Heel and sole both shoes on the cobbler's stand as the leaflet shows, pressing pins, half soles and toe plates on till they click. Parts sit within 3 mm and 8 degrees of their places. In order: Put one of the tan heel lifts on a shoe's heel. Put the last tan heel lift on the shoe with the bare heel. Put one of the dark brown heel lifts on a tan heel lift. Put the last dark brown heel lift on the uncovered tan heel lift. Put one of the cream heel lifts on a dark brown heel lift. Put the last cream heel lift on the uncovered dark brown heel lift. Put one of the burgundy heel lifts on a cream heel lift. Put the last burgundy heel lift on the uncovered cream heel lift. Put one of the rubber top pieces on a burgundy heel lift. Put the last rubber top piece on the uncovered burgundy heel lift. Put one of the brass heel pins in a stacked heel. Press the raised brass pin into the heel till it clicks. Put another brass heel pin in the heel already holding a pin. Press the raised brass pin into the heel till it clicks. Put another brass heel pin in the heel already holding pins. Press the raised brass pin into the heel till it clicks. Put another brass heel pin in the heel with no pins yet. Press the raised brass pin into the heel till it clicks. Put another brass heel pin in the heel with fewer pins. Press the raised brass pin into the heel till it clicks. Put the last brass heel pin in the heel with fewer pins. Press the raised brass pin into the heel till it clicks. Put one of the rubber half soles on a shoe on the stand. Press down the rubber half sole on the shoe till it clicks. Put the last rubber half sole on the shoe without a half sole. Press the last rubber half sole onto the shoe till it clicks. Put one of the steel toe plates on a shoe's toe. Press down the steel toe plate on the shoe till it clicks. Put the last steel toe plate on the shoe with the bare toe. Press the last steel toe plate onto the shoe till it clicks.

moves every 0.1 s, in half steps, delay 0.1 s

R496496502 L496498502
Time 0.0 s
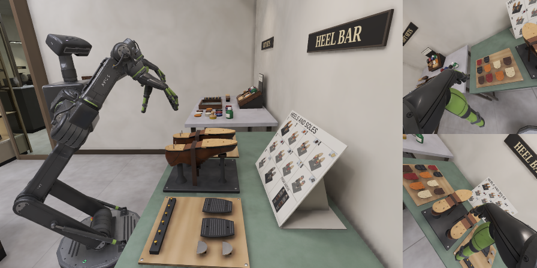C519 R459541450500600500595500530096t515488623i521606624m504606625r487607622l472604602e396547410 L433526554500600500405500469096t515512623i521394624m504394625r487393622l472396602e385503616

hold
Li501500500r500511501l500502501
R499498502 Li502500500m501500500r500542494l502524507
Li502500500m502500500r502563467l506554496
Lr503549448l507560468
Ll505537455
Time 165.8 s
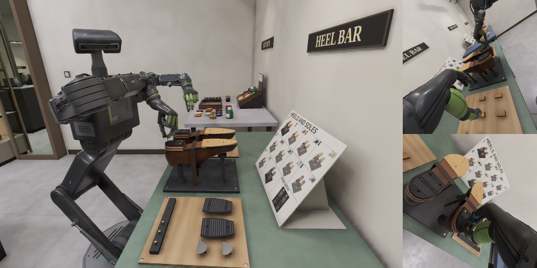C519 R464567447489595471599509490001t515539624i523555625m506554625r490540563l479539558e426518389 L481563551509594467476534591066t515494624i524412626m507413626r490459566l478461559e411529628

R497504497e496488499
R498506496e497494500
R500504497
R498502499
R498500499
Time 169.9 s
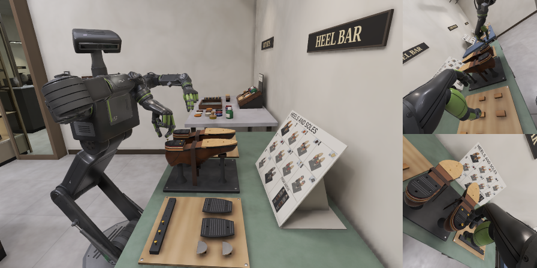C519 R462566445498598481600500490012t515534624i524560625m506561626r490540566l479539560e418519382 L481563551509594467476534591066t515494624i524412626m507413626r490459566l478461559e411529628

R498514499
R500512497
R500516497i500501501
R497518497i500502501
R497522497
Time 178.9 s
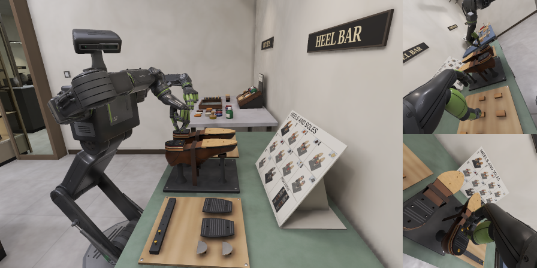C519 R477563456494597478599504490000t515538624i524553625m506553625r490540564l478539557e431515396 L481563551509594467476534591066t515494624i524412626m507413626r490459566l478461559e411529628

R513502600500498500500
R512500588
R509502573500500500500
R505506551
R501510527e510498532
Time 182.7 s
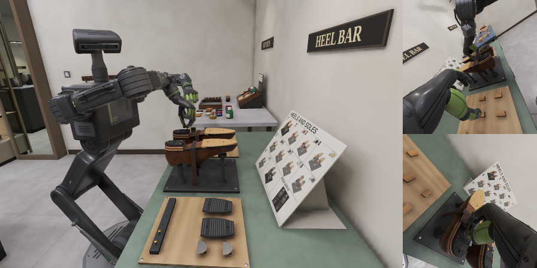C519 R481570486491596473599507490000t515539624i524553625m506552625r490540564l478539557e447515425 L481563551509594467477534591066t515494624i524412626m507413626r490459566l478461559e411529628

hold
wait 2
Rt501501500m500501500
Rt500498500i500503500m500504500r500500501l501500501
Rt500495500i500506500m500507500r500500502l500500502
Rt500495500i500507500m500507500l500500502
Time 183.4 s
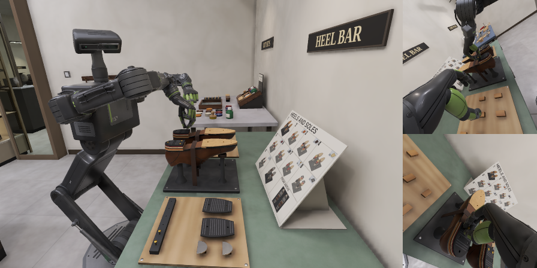C519 R481570486491596473599507490000t515539624i524553625m506553625r490540564l479539558e447515425 L481563551509594467476534591066t515494624i524412626m507413626r490459566l478461559e411529628

hold
Rr500500501
Rt500499500
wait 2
R497496497
R497492497
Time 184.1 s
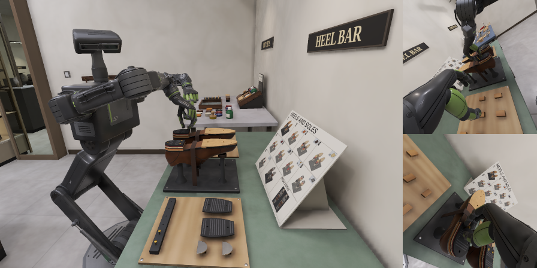C519 R481570486491596473599507490012t515533624i524560625m506560625r490540566l478539560e447515425 L481563551509594467476534591066t515494624i524412626m507413626r490459566l478461559e411529628

R498488499
R497482497501500498500
R493478496504500495500
R486480491506500492500
R483488486510500488500
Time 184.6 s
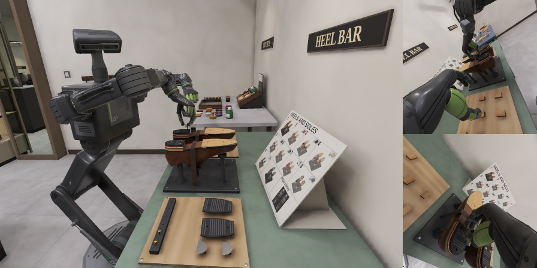C519 R480566485493597475599505490012t515533624i524560625m506560625r490540566l478539560e446514424 L481563551509594467476534591066t515494624i524412626m507413626r490459566l478461559e411529628

R483494486509500489500
hold
hold
R500498500500500500500
hold
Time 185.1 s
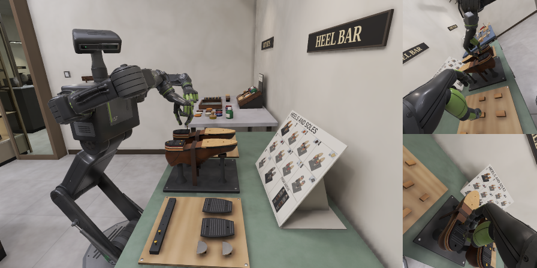C519 R478565484498598480600500490012t515533624i524560625m506560625r490540566l478539560e445514419 L481563551509594467477534591066t515494624i524412626m507413626r490459566l478461559e411529628

R498500499
R498502499
R498506499
R500508497
R500512497
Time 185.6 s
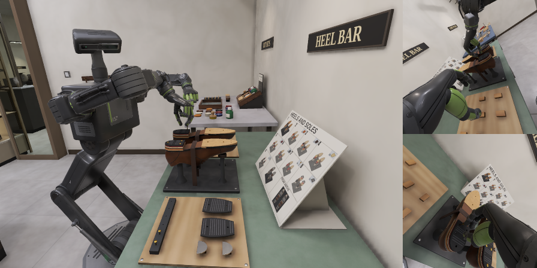C519 R478566484499598480600499490012t515533624i524560625m506560625r490540566l478539560e445514419 L481563551509594467477534591066t515494624i524412626m507413626r490459566l478461559e411529628

R500514497
R497516497i500501501
R497516497i500502501
R497518497
R498522496i500504502
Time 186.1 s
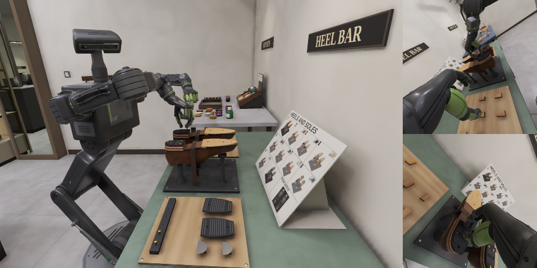C519 R478569484499598480600499490010t515533624i523557624m506560625r490540566l478539560e445516419 L481563551509594467477534591066t515494624i524412626m507413626r490459566l478461559e411529628

R498524496i501505502
R498524496500500503500i501506502
R498520496i501507502
Ri501508503
Ri502509503
Ri502510503
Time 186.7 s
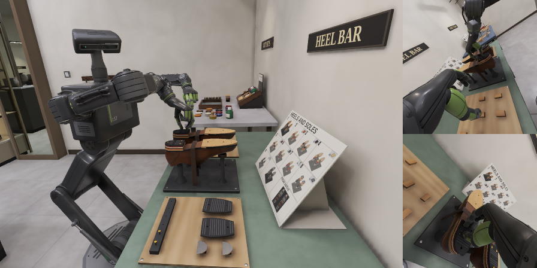C519 R479571484500598481600498490010t515533624i523556624m506560625r490540566l478539560e446517419 L481563551509594467477534591066t515494624i524412626m507413626r490459566l478461559e411529628

Ri502511503
R497506495t500499500i502513503m500501500
R497490495i502514503e497488500
R498480483i502513503e492484494
R497478466i501503501e485486474
R492484441i499494499e474492450
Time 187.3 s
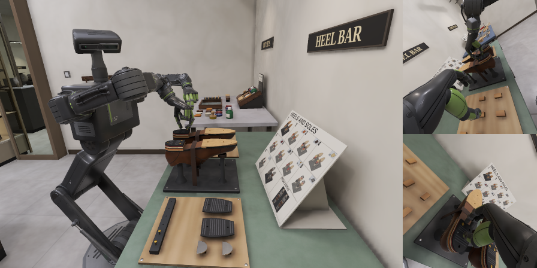C519 R478569483499598480600500490018t515533624i525569627m506561625r490540566l478539560e445515418 L481563551509594467476534591066t515494624i524412626m507413626r490459566l478461559e411529628

R488490414i499492498
R486494398
R484496391
R484496391i500499500
R486496392e420512415
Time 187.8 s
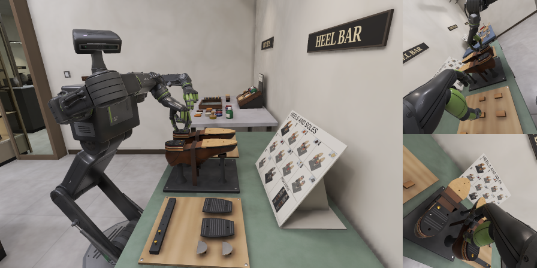C519 R475566457499598481600500490014t515532624i524562625m506561625r490540566l478539560e428518392 L481563550509594467477534591066t515494624i524412626m507413626r490459566l478461559e411529628

R486496392e413512423
R486496389e407518430
R486502389e403522438
R485510393
R486522398
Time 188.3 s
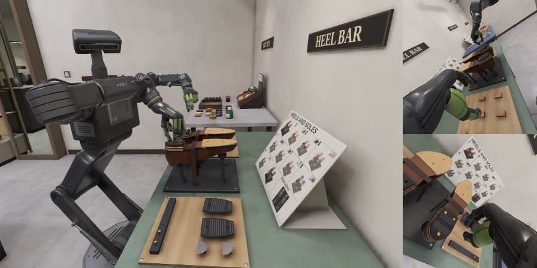C519 R472566430498598481600500490014t515532624i524562626m506561625r490540566l478539560e408521376 L481563551509594467476534591066t515494624i524412626m507413626r490459566l478461559e411529628

R488536399
R490548403
R487560409
R486566410500500500500
R486566413
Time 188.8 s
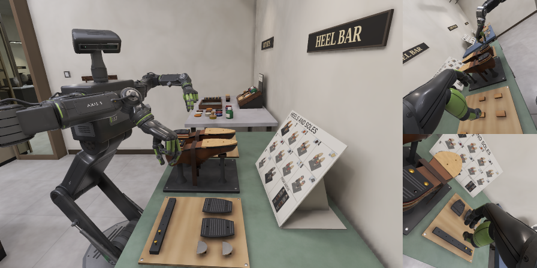C519 R469577404498598481600500491014t515532624i524562626m506561625r490540566l478539560e385532367 L481563551509594467476534591066t515494624i524412626m507413626r490459566l478461559e411529628

R489564413
R489564413
R488564417
R490562424
R495554441
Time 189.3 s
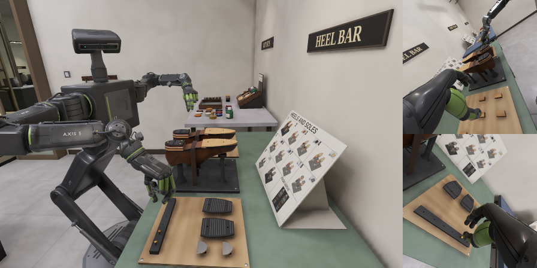C519 R466595380498598481600500491014t515532624i524562626m506561625r490540566l478539560e371538366 L481563550509594467477534591066t515494624i524412626m507413626r490459566l478461559e411529628

R497546466e498502499
R499536486
R500524497
R499514502
R500504500
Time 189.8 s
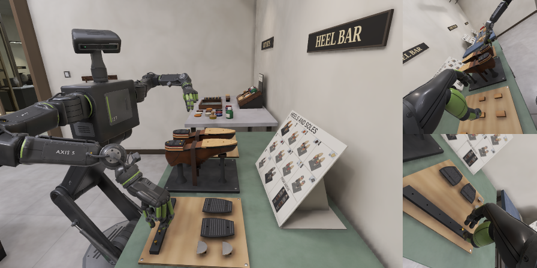C519 R465607371498598481600500491014t515532624i524562626m506561625r490540566l478539560e370540366 L481563550509594467477534591066t515494624i524412626m507413626r490459566l478461559e411529628

R500500500
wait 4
R502500501
hold
hold
R500498500
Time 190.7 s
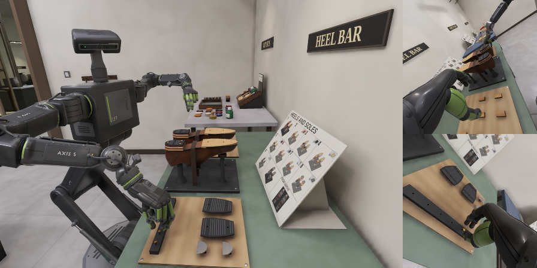C519 R466608372498598481600500491014t515532624i524562626m506561625r490540566l478539560e371540366 L481563550509594467477534591066t515494624i524412626m507413626r490459566l478461559e411529628

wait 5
R499504502
R499510502
R498514499
R498514499
R500510500
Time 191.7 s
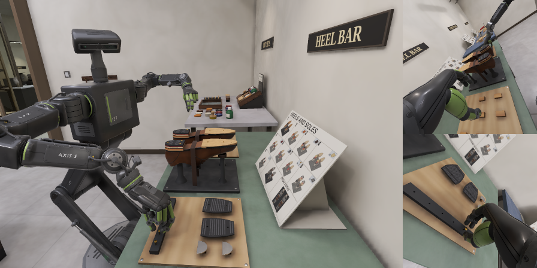C519 R466611372498598481600500491014t515532624i524562626m506561625r490540566l478539560e371541366 L481563550509594467477534591066t515494624i524412626m507413626r490459566l478461559e411529628

R500506500
hold
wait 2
Rt500504500i500494500m500496500
hold
Rt500504500i499494499m500496500
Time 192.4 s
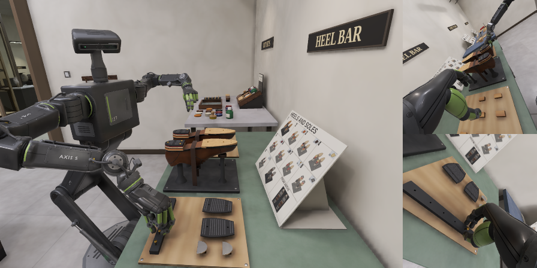C519 R466612372498598481600500491010t515534624i524559626m506559625r490540566l478539560e371541366 L481563550509594467477534591066t515494624i524412626m507413626r490459566l478461559e411529628

Rt500504500i499494499m500496500
Rt500504500i500495500m500496500
Rt500504500m500496500
Rt500502500i500501500m500500499
Rt500501499i499501499m500500499r500500499l501500499
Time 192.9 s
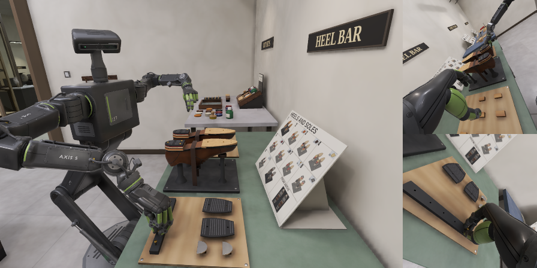C519 R466612372498598481600500491000t515538625i524552626m506555626r490540566l478539560e371541366 L481563550509594467477534591066t515494624i524412626m507413626r490459566l478461559e411529628

Rr500500498l501500498
Rt500502499i500499500m500498500
Rr500500498l500500499
R500490500
R500476500
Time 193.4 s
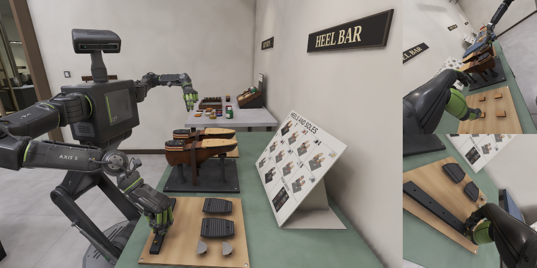C519 R466612372498598481600500491001t515538624i524553625m506555626r490540564l479539558e371541366 L481563550509594467477534591066t515494624i524412626m507413626r490459566l478461559e411529628

R500458503m500498499
R501446506
R503438521500500503500
R507434545
R510432566499500502500
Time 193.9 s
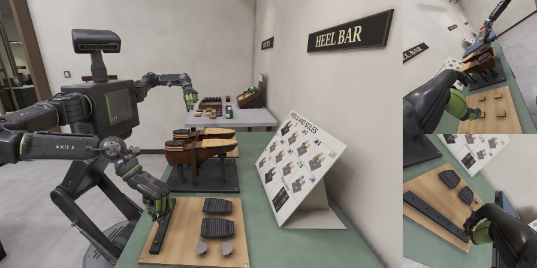C519 R466599375497598481600501490001t515538624i524553625m506555625r490540563l479539558e371538366 L481563550509594467477534591066t515494624i524412626m507413626r490459566l478461559e411529628

R511432577
R513430584499500502500e546472502
R512432588
R512430588499500502500
R514432587
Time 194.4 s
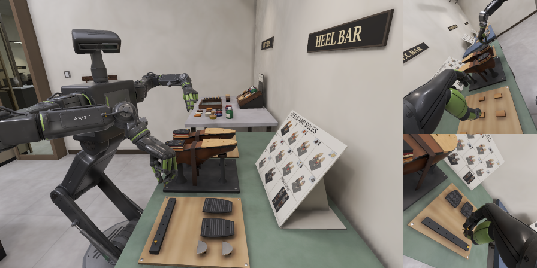C519 R469580397497598479600501490001t515538624i524553625m506555625r490540563l479539558e384532367 L481563550509594467477534591066t515494624i524412626m507413626r490459566l478461559e411529628

R514432587499500502500
R512436588499500504500
R513448594
R513462600499500502500e589456543
R514478605e591458553
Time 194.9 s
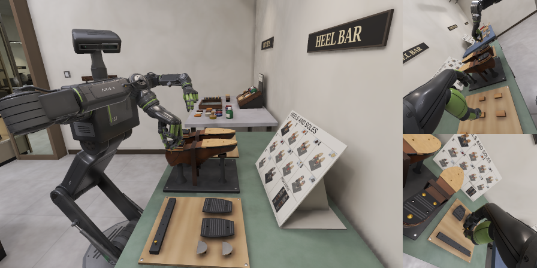C519 R472565419495598478599503490001t515538624i524553625m506555625r490540563l479539558e401524372 L481563550509594467477534591066t515494624i524412626m507413626r490459566l478461559e411529628

R514492608499500502500e594466562
R514500608e592474571
R515502607
R515500607500500500500
R513502607499500502500
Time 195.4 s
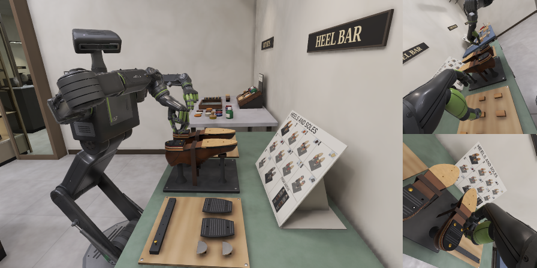C519 R477563451494597477599504490001t515538624i524553625m506555625r490540563l479539558e430514395 L481563551509594467476534591066t515494624i524412626m507413626r490459566l478461559e411529628

R512502601
R511500593e549486585
R509502573
R504506548500498500500
R501510524
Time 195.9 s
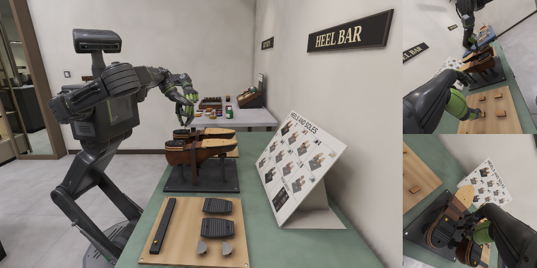C519 R480564476493597476599505490001t515538624i524553625m506555625r490540563l479539558e442512415 L481563551509594467476534591066t515494624i524412626m507413626r490459566l478461559e411529628

R499512507
R498512499
hold
hold
hold
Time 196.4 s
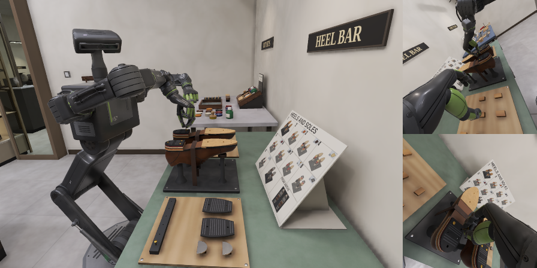C519 R481567478493597476599505491001t515538624i524553625m506555625r490540563l479539558e443513416 L481563551509594467477534591066t515494624i524412626m507413626r490459566l478461559e411529628

hold
hold
R497498497
R495498496
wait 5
R498498499
hold
hold
R498500499
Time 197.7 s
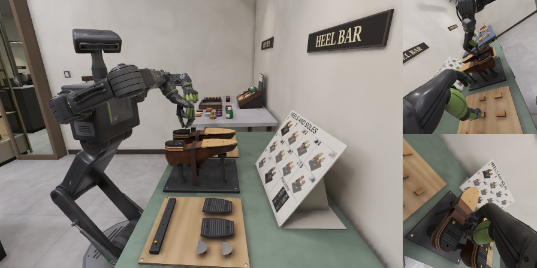C519 R480566478493597476599505491001t515538624i524553625m506555625r490540563l479539558e443513416 L481563551509594467476534591066t515494624i524412626m507413626r490459566l478461559e411529628

R500502500
R500504500
R500504500
R498504499
R498504499
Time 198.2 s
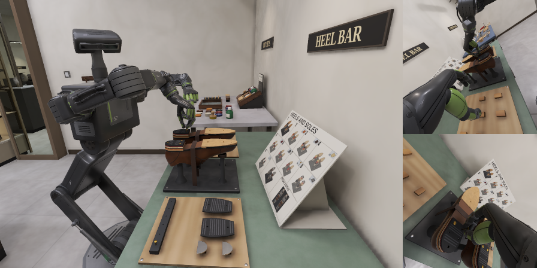C519 R481568478493597476599505491001t515538624i524553625m506555625r490540563l479539558e444514416 L481563551509594467476534591066t515494624i524412626m507413626r490459566l478461559e411529628

hold
hold
hold
hold
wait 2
R496502499
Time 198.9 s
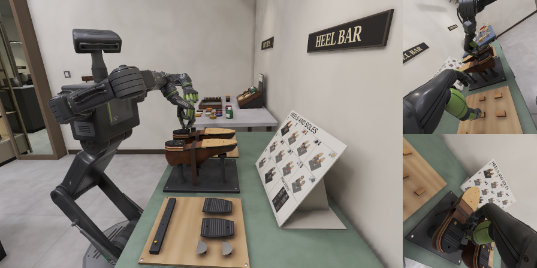C519 R481568478493597476599505491001t515538624i524553625m506555625r490540563l479539558e444514416 L481563551509594467476534591066t515494624i524412626m507413626r490459566l478461559e411529628

R496504499
R497504497
R497504497
hold
hold
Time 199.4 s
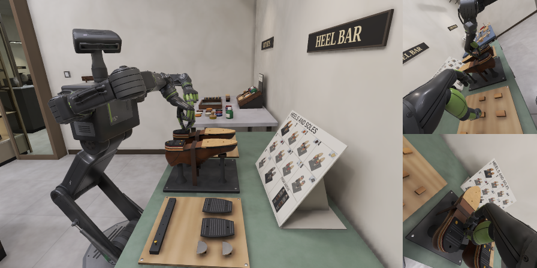C519 R480569478493597476599505491000t515538624i524552625m506555625r490540563l479539558e444515416 L481563551509594467477534591066t515494624i524412626m507413626r490459566l478461559e411529628

R498500499
hold
hold
hold
Rt500501500
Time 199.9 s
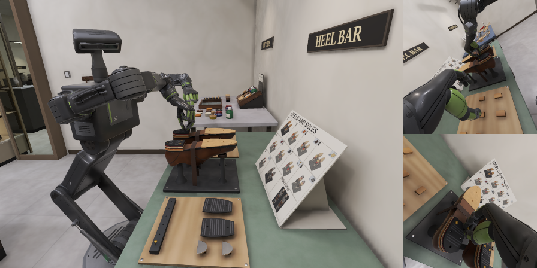C519 R480570478493597476599505491000t515538624i524552625m506554625r490540563l479539558e444515416 L481563551509594467477534591066t515494624i524412626m507413626r490459566l478461559e411529628

Rt500499500m500501500
Rt500498500i500502500m500502500
Rt500496500i500505500m500505500
Rt500496500i500505500
Rt500498500i500506500m500503500r500500501
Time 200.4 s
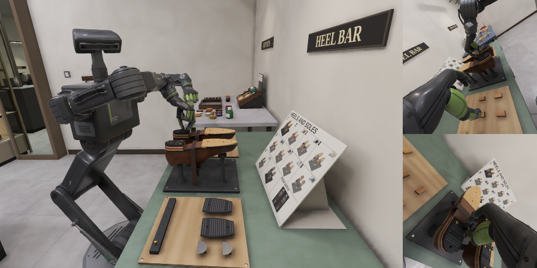C519 R480570478493597476599505491008t515535624i524556625m506559625r490540563l479539558e444515416 L481563551509594467476534591066t515494624i524412626m507413626r490459566l478461559e411529628

Rt500499500r500500502l500500501
Rl500500502
Rm500501500
Rr500500501
hold
R498496499
R498492499
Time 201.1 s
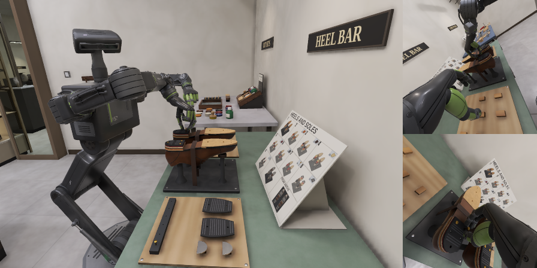C519 R480570478493597476599505491011t515534624i524560625m506560625r490540566l479539560e444515416 L481563551509594467476534591066t515494624i524412626m507413626r490459566l478461559e411529628

R497486497
R495482496
R494480495503502497500
R491482490505502494500
R483488483506500492500
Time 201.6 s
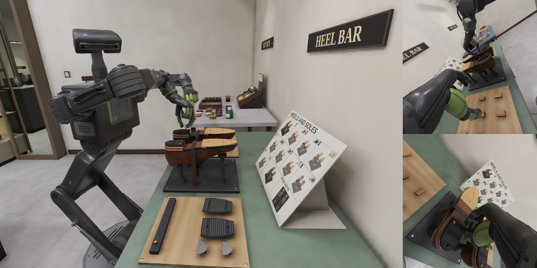C519 R479566477495597478599503490011t515534624i524560625m506560625r490540566l479539560e443513414 L481563551509594467476534591066t515494624i524412626m507413626r490459566l478461559e411529628

R482494485507500495500
hold
R497500497501500498500
hold
hold
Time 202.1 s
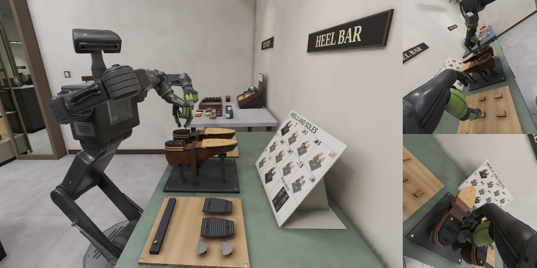C519 R477565476498598481600500490011t515534624i524560625m506561625r490540566l479539560e441514411 L481563551509594467477534591066t515494624i524412626m507413626r490459566l478461559e411529628

R497500500
R497504500
R498508499
R497510497
R497514497
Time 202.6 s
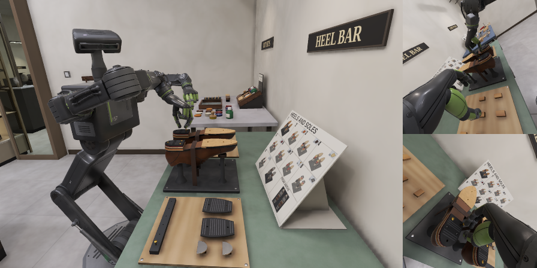C519 R478566476498598481600500490011t515534624i524559625m506561625r490540566l479539560e441514411 L481563551509594467477534591066t515494624i524412626m507413626r490459566l478461559e411529628

R497516497
R498516499i500502501
R498516499i500503501
R497522497e503506503
R495524496e502502504
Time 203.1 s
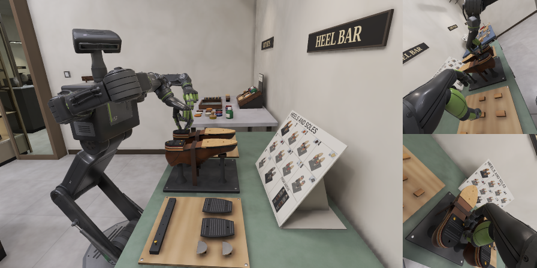C519 R478569476499598481599499490011t515534624i523558624m506561625r490540566l479539560e442516411 L481563551509594467477534591066t515494624i524412626m507413626r490459566l478461559e411529628

R497524497i501504502e505508504
R497520497i502504502
hold
Ri502506502
hold
Ri502507502
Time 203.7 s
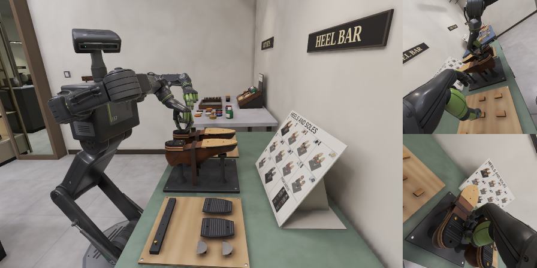C519 R478571476500598481599498490010t515534624i523558625m506561625r490540566l479539560e442516411 L481563551509594467477534591066t515494624i524412626m507413626r490459566l478461559e411529628

R494514498t500499500i502509502m500501500
R495500496
R496484492t500499500i502509502
R496478476i501507502
R492478457i499498500
R489486429i499495499
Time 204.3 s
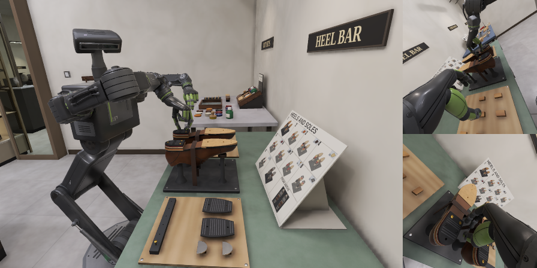C519 R477567471498598481600500490016t515533624i525567627m506561625r490540566l479539560e439515407 L481563551509594467476534591066t515494624i524412626m507413626r490459566l478461559e411529628

R486494405
R484498391i499497499e430508415
R484496391
R486494392
R486496392
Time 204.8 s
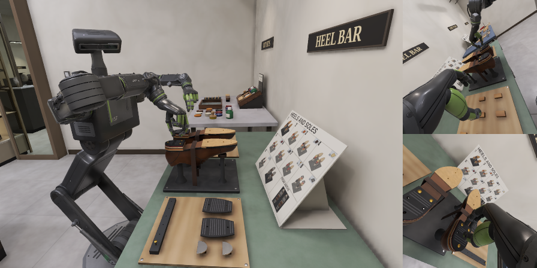C519 R474566446498598481600500490014t515533624i523561625m506561625r490540566l479539560e424517388 L481563550509594467477534591066t515494624i524412626m507413626r490459566l478461559e411529628

R486500392
R486504392
R486516392e404524456
R486530395
R487544400
